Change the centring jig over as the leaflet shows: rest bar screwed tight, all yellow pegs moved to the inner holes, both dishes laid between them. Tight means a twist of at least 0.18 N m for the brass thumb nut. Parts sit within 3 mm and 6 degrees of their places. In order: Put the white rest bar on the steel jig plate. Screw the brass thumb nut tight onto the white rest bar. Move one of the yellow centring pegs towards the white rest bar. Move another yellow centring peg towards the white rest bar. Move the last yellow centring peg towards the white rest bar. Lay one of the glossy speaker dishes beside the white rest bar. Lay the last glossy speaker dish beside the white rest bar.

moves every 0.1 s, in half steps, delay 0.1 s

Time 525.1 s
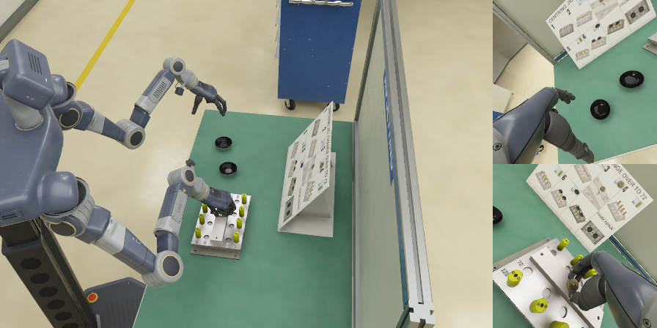C547 R470831505500600500599500510016t509532623i525561624m506565625r490542556l478541551e434792424 L456811614500600500400500504096t515512623i523394624m506394625r490460566l479461560e386795567

hold
hold
R500498498500524500500t514525490i496489496e507496526
R500498500500544500500
R500498500500532500500t515525491i496488496m500488495
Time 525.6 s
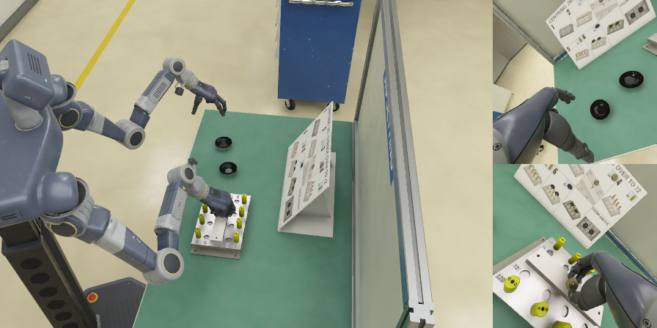C547 R471831504500600500600500493015t510532623i524563625m505562624r490543556l478542551e434792429 L456810614500600500400500504096t515512623i523394624m506394625r490460566l479461560e386795567

R498498502
R498498502500502500500t516526490m500491496
hold
Rt517529488i497485495m500489495
R498498502500504500500t518531486i497484494m500488494
R498498502500508500500t518532485i497483494
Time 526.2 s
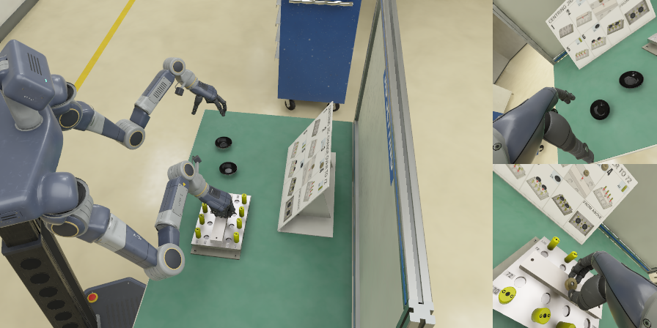C547 R471831504500600500599500487016t510532624i524564625m506562624r490543556l478542551e434792431 L456810614500600500400500504096t515512623i523394624m506394625r490460566l479461560e386795567

R499498504500516500500m499487494
R499498504502524500500t518532485
R499498504502530500500t519532485
R499498504500530500500
R501498508502518498500t519532485i497481493m500494497
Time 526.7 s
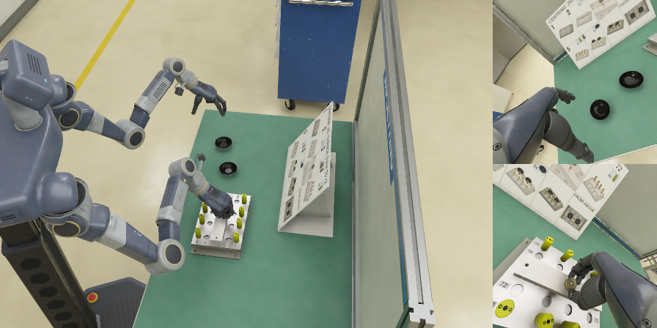C547 R470831503499600499594500467013t511533623i523564625m505557622r490543556l478542551e434792437 L456810614500600500400500504096t515512623i523394624m506394625r490460566l479461560e386795567

R500498510
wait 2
R502496511t514524490i498485494m500497498
R502494511t506508498i499495499m500499500
R502492511t500499500i500501500m500501500
R502488511t501498500i500502500m500502500
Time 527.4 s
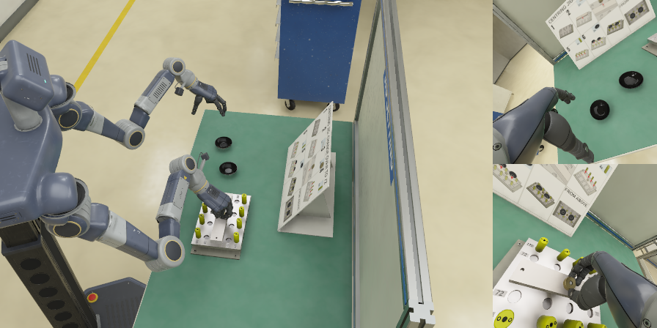C547 R470831503500600500592500462013t510533623i524565625m505557623r490543556l478542551e434792438 L456810614500600500400500504096t515512623i523394624m506394625r490460566l479461560e386795567

R501480508t502497500i500504500m500503500e513486506
R497472506500498500500t503498499i500505500m500503499
R496472501t503494500i500505500m501507500r500498504l500499504
R496474497t503494501i500502500m501508502l500499503
R505482483500492500500r500498507l501498506
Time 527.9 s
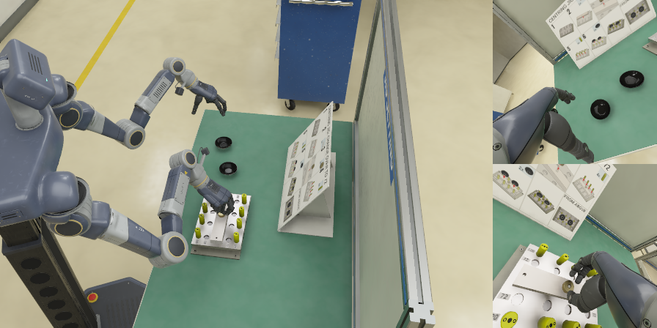C547 R471826505500600500593500462027t512526623i524570625m505565623r490542558l478541553e437790439 L456811614500600500400500504096t515512623i523394624m506394625r490460566l479461560e386795567

R516490466500486500500m501503502r500500504l500499502
R526496446502486500500t501500500r500500504l501498503
R535498431500486500500m500501500r500500502l501499503e493504430
R536500427500484500500m500501500r500500502e489500427
R535498429500484500500r500500502e484502430
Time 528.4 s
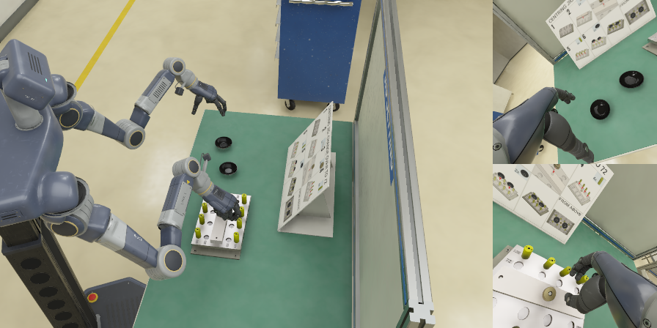C547 R478824492500600500597500474032t514523624i524570625m506570625r490541564l479538558e434791422 L456810614500600500400500504096t515512623i523394624m506394625r490460566l479461560e386795567

R529498442500486500500e484502444
R520500459500488500500r500499501e487500459
R508510479500492500500
R501518494
R498512500
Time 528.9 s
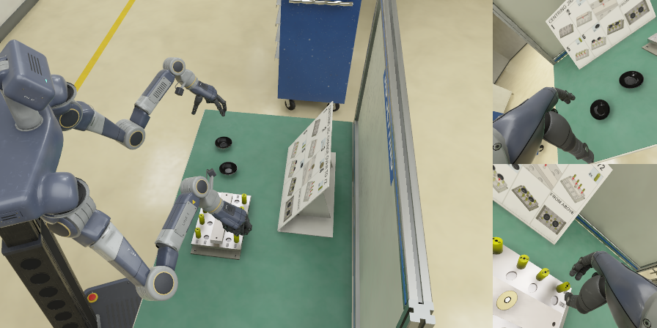C547 R483825481500600500599500485032t515523624i524570625m506570625r490540566l479539559e431792413 L456810614500600500400500504096t515512623i523394624m506394625r490460566l479461560e386795567

R498504498500500500500
R498500498
hold
R498502500t500504500i500496500m500496500
R498512500i500495500m500495500
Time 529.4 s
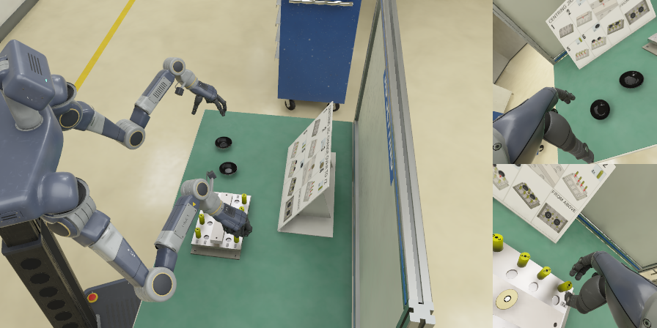C547 R483826481500600500599500485032t515524624i524570625m506570625r490540566l479539559e430792413 L456810614500600500400500504096t515512623i523394624m506394625r490460566l479461560e386795567

R496522499t500504500i500495500m500495500
R498520500t500504500i500495500m500495500
R498512498i500495500m500495500
R498506498t500504500i500495500m500495500
Rt500504500i500495500m500495500
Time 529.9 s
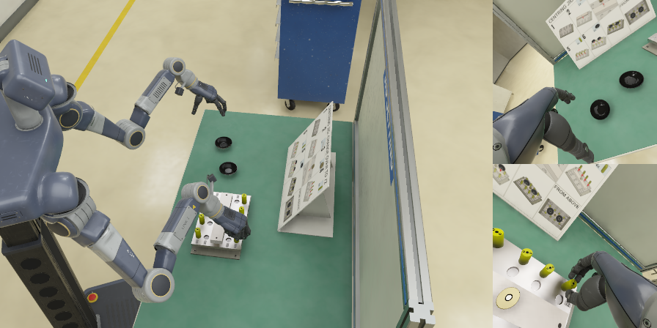C547 R483831481500600500599500485019t515529624i524563625m506563625r490540566l479539559e429794413 L456810614500600500400500504096t515512623i523394624m506394625r490460566l479461560e386795567

R498500500t500504500i500495500m500495500
Rt501500500i500499500m500499500
Rt501504499i499498499m500498499
Rt501508497i499497498m500497498r500500497l500501498
Rl501500497
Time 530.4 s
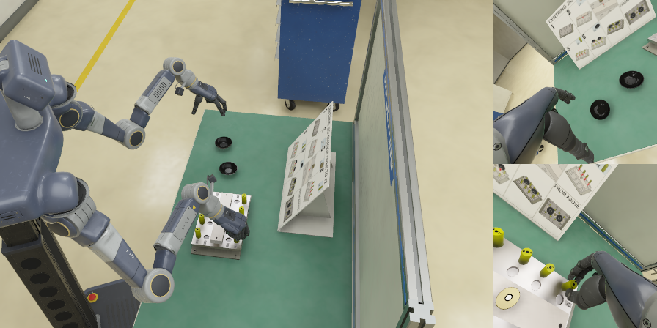C547 R483831481500600500599500485013t515531624i524559626m506559625r490540566l479539559e428794413 L456810614500600500400500504096t515512623i523394624m506394625r490460566l479461560e386795567

R498496498t500508498i500495499m500496499r500500497l501500497
R498486498r500500497l501500498
R498480500i499495499r500500497l500500498
R494482501m499496498r500500497l500500498
R488486500
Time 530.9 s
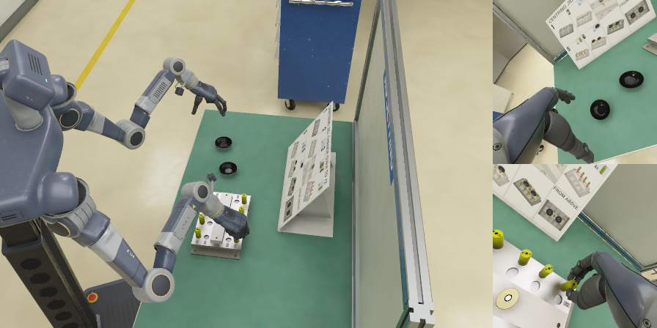C547 R483829481500600500599500485012t515532624i524559626m507559626r490540561l479539555e429793413 L456810614500600500400500504096t515512623i523394624m506394625r490460566l479461560e386795567

R480492500t501508498r500501497l500501498
R471498503e498502500
R471500503
R480502500
R488502500r499501499l500501499
